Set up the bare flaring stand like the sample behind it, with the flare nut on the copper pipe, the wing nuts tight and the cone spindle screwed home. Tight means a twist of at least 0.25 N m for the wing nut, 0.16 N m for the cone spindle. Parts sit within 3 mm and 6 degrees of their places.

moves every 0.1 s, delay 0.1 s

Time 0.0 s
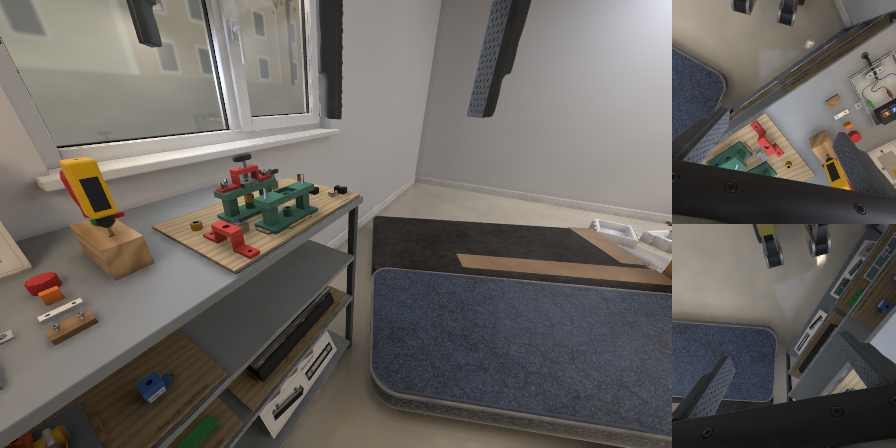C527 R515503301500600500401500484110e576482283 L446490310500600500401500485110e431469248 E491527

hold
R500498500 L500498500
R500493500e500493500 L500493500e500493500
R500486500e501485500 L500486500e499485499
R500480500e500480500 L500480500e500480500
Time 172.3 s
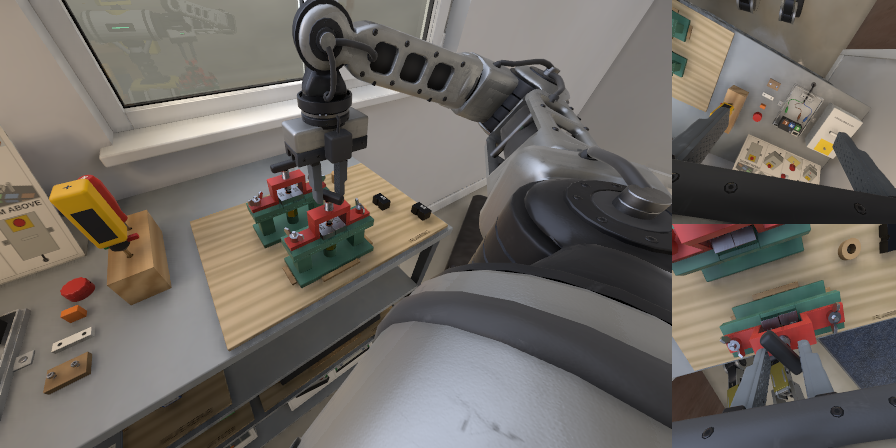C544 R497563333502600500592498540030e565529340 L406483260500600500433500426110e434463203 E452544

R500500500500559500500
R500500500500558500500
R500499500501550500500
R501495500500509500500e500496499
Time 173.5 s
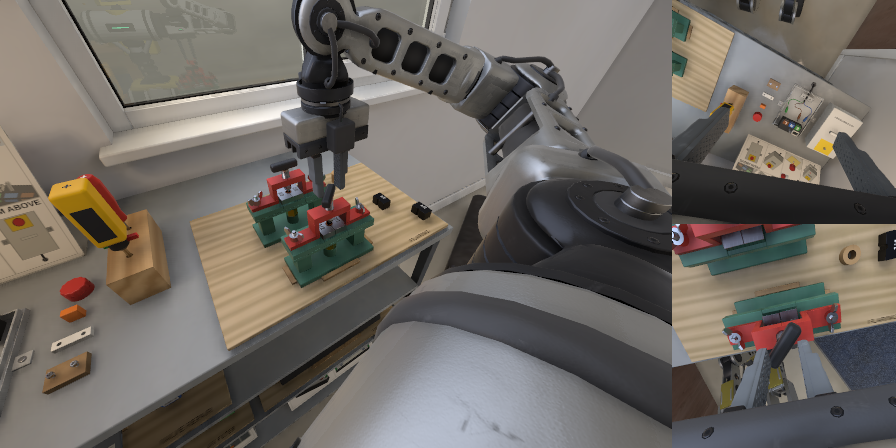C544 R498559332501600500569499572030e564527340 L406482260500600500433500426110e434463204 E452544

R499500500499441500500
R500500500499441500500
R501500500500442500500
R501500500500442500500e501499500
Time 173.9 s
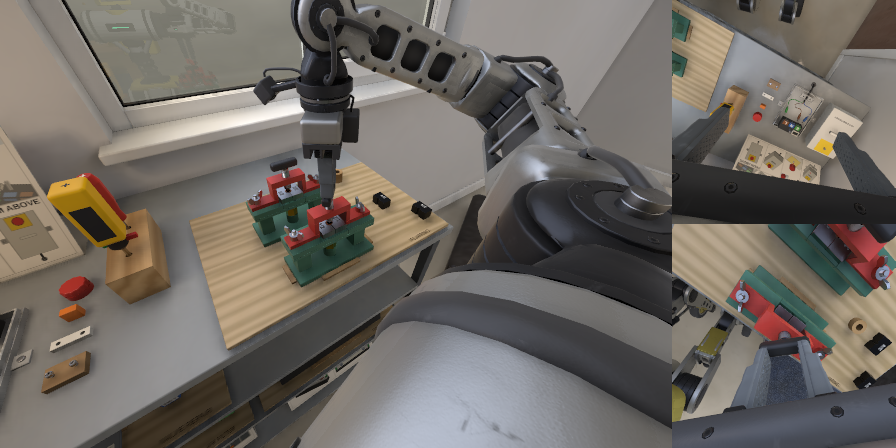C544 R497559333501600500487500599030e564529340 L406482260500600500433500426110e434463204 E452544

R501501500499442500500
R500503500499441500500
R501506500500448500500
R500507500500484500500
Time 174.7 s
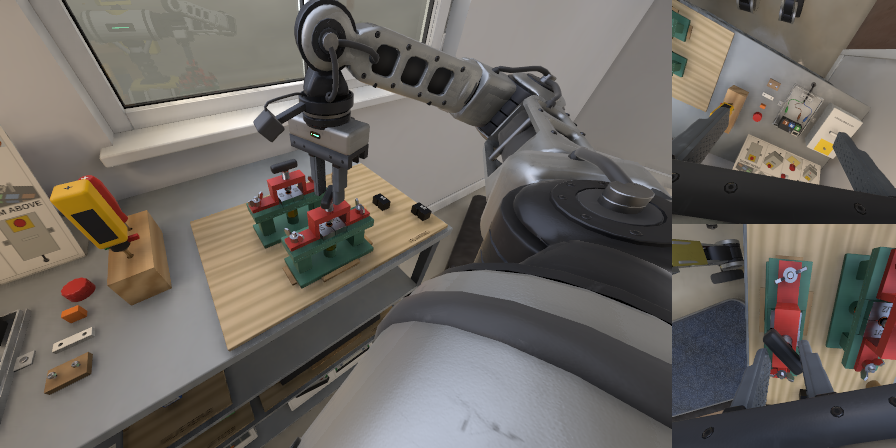C544 R498563333501600500434500575030e565531340 L406483260500600500433500426110e434462203 E452544

R501501500500540500500e501497500 Le500501500
R501501500500534499500
R502500500500528499500
R502500500500520500500
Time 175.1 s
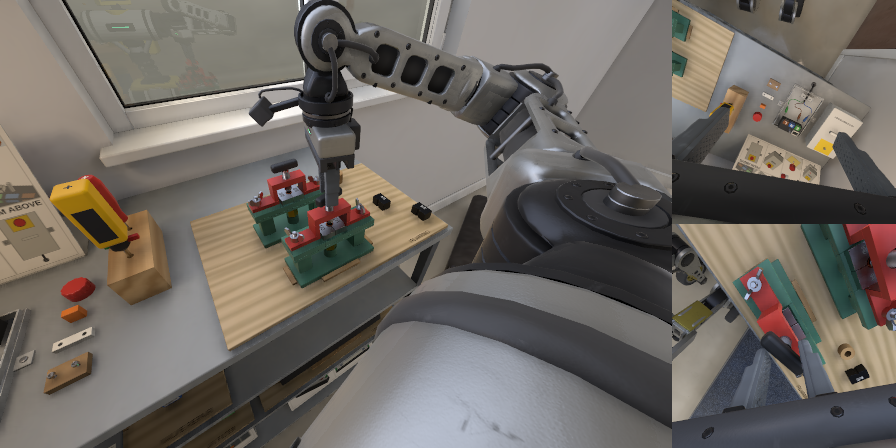C544 R497563333501600500483500599031e565530340 L406483260500600500433500426110e434463203 E452544

R501500500500514500500
R501500500500508499500
hold
hold
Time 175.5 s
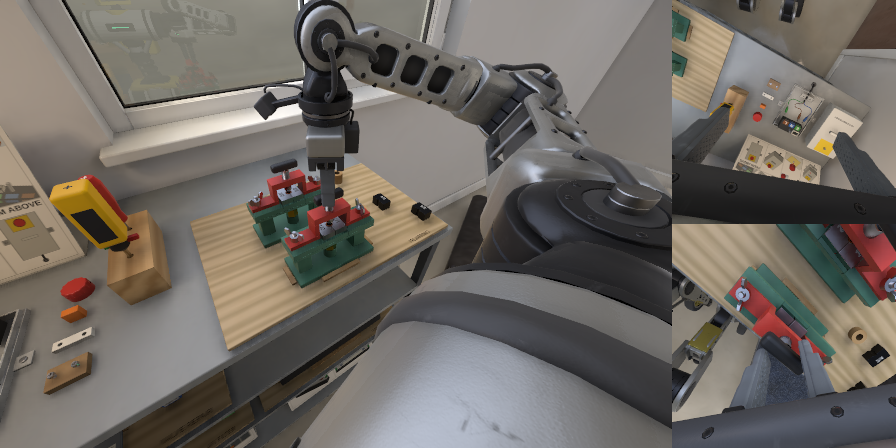C544 R497563333501600500500500600031e565530340 L406483260500600500433500426110e434463203 E452544

R501498500500481500538
R501494500500465500500
R501486500500475500500
R502478499500491500500
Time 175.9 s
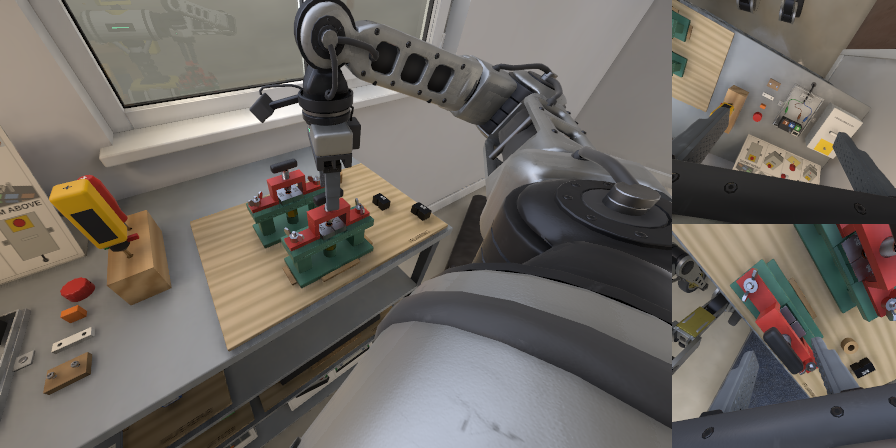C544 R497562333501600500474500596070e565530340 L406483260500600500433500426110e434463203 E452544

R509473495
R518472492e509489495
R522476491e516486491
R521484491e518488490
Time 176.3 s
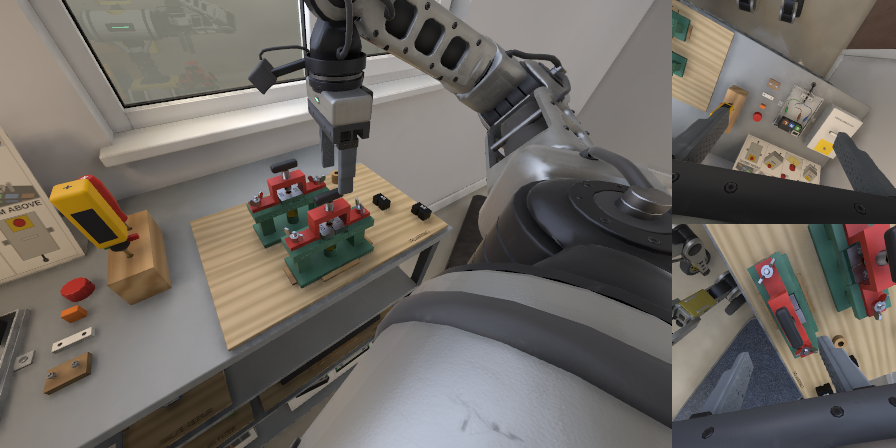C544 R502551331501600500466500594069e566527340 L406483260500600500433500426110e434463203 E452544

R519490492500500499500e517491490
R518493492e517492489
R517494493e516495489
R513495495e513496491
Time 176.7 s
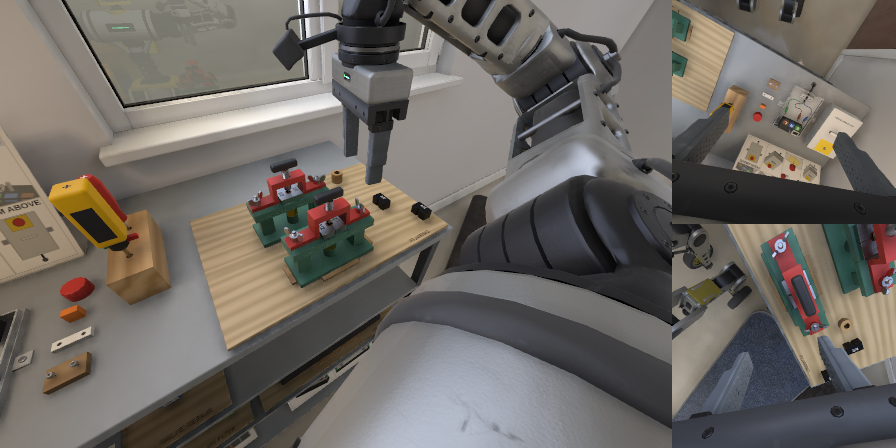C544 R511544327501600501466500594069e576521334 L406482260500600500433500426110e434463204 E452544

R510496496e511495492
R508497497
R505498498
hold
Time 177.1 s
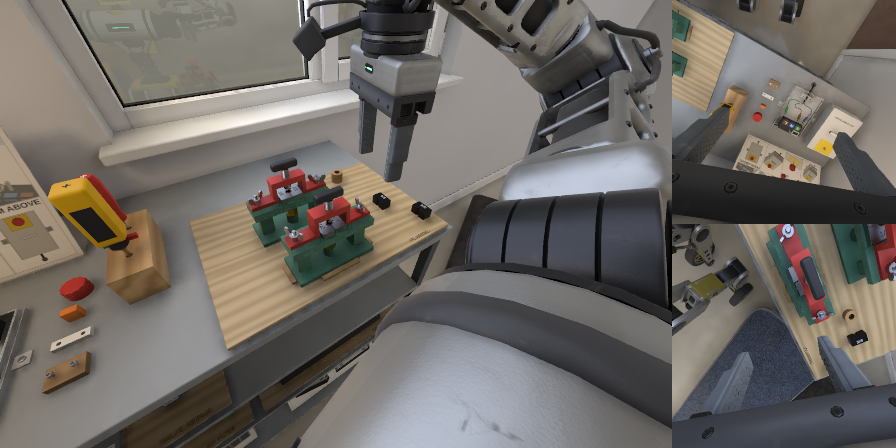C544 R516543325501600501466500594069e579521332 L406483260500600500433500426110e434463204 E452544

hold
hold
hold
hold
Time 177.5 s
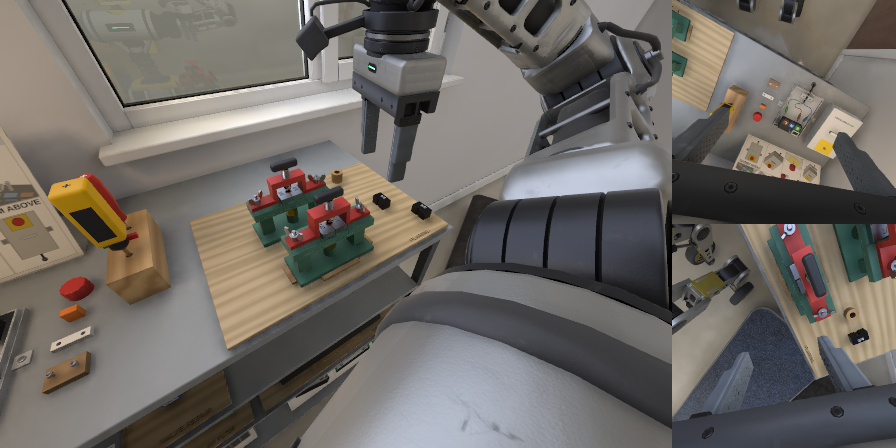C544 R516543325501600501466500594069e579521331 L406483260500600500433500426110e434463204 E452544

hold
hold
hold
hold
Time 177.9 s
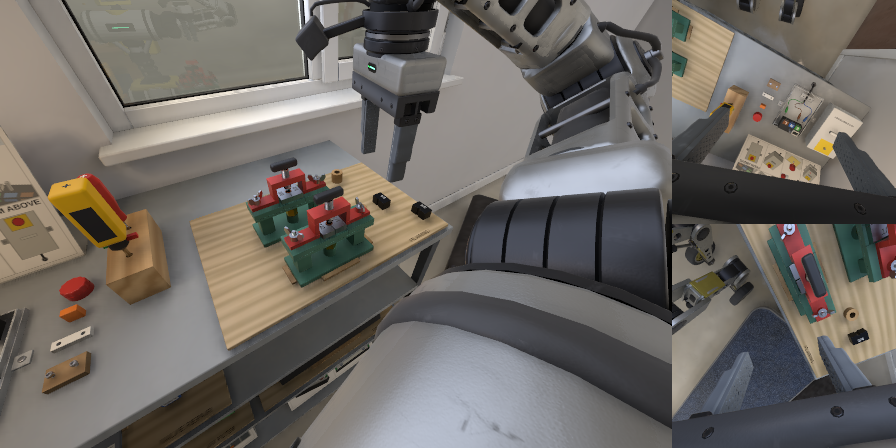C544 R516543325501600501466500594069e579521332 L406483260500600500433500426110e434463204 E452544

done
